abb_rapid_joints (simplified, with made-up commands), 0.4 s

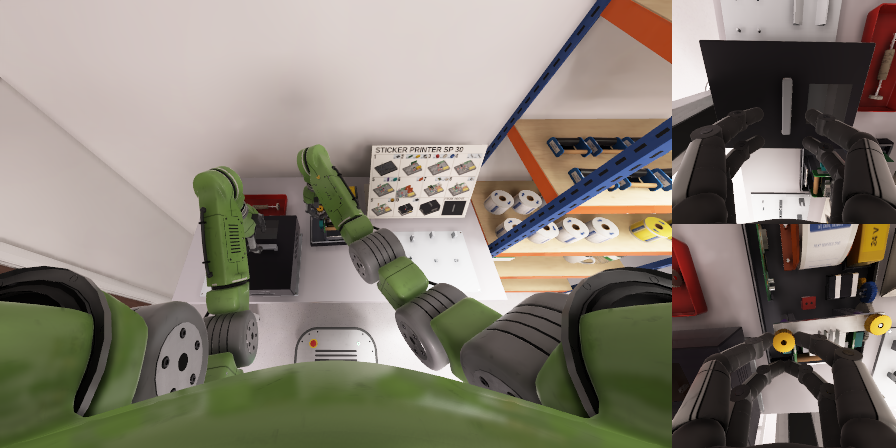R joints -29 24 35 40 138 122 -102, 552 62 130, 0 0 -100, -2 -100 0, 19, tips 19 -17 146, 18 18 147, -18 6 145, -18 -5 146. L joints 10 -38 82 71 116 152 -73, 409 253 197, 0 0 -100, 100 0 0, 46, tips 18 31 147, 18 -31 147, -18 -31 146, -18 31 147. Torso joints 847. Base. Head 0 60. Camera 100 1 827, 50 0 -87, 0 -100 0
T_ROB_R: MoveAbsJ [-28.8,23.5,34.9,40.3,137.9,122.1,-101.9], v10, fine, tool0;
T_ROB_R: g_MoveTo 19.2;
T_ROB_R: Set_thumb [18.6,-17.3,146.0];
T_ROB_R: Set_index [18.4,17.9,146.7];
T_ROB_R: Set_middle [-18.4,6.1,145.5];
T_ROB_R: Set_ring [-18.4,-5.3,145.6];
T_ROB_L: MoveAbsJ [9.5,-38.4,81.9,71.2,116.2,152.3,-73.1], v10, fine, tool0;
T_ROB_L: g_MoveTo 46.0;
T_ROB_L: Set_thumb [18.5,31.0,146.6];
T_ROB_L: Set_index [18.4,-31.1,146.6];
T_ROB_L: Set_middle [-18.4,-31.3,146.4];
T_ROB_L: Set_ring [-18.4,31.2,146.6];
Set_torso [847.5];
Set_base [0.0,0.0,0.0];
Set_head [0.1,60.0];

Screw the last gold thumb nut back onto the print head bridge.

T_ROB_R: MoveAbsJ [-28.8,23.7,34.1,40.3,138.5,121.1,-101.3], v20, fine, tool0;
T_ROB_R: g_MoveTo 4.7;
T_ROB_R: Set_thumb [18.6,-8.5,142.9];
T_ROB_R: Set_index [18.4,4.9,141.8];
T_ROB_R: Set_middle [-18.4,-4.0,140.6];
T_ROB_R: Set_ring [-18.4,5.5,140.6];
T_ROB_L: g_MoveTo 46.3;
T_ROB_L: Set_thumb [18.5,30.3,146.5];
T_ROB_L: Set_index [18.4,-30.6,146.0];
T_ROB_L: Set_middle [-18.4,-31.6,146.4];
T_ROB_L: Set_ring [-18.4,31.6,146.5];
Set_base [-0.1,0.1,0.0];
